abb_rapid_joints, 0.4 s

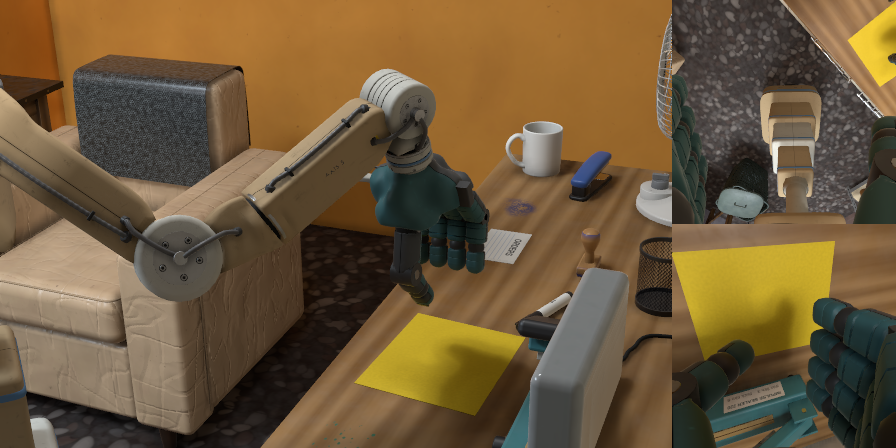R joints 39 26 82 32 -104 -27, 651 -308 150, 25 12 -96, 76 59 27, 51, tips 0 -42 181, 43 35 184, 14 35 184, -14 35 184, -43 35 184. L joints 116 9 5 23 -115 108, 654 48 525, 1 0 -100, 0 -100 0, 156, tips 0 97 180, 43 -93 183, 14 -93 183, -14 -93 183, -43 -93 183. Torso joints 650. Camera 82 -1476 795, 31 86 -40, 93 -36 -3
T_ROB_R: MoveAbsJ [39.0,26.0,82.0,32.2,-103.7,-27.2], vmax, fine, tool0;
T_ROB_R: g_MoveTo 50.7;
T_ROB_R: Set_thumb [0.0,-41.6,180.8];
T_ROB_R: Set_index [42.7,34.9,183.8];
T_ROB_R: Set_middle [14.2,34.9,183.8];
T_ROB_R: Set_ring [-14.2,34.9,183.8];
T_ROB_R: Set_little [-42.7,34.9,183.8];
T_ROB_L: MoveAbsJ [115.6,9.4,4.7,22.5,-114.8,107.9], vmax, fine, tool0;
T_ROB_L: g_MoveTo 156.4;
T_ROB_L: Set_thumb [0.0,96.6,180.2];
T_ROB_L: Set_index [42.7,-93.4,183.4];
T_ROB_L: Set_middle [14.2,-93.4,183.4];
T_ROB_L: Set_ring [-14.2,-93.4,183.4];
T_ROB_L: Set_little [-42.7,-93.4,183.4];
Set_torso [650.2];

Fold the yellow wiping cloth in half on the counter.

T_ROB_R: MoveAbsJ [47.0,21.3,64.9,23.2,-105.1,-33.5], vmax, fine, tool0;
T_ROB_R: g_MoveTo 41.7;
T_ROB_R: Set_thumb [0.0,-36.0,179.7];
T_ROB_R: Set_index [42.7,31.8,182.9];
T_ROB_R: Set_middle [14.2,31.8,182.9];
T_ROB_R: Set_ring [-14.2,31.8,182.9];
T_ROB_R: Set_little [-42.7,31.8,182.9];
T_ROB_L: MoveAbsJ [115.6,9.3,4.8,22.6,-115.0,108.0], vmax, fine, tool0;
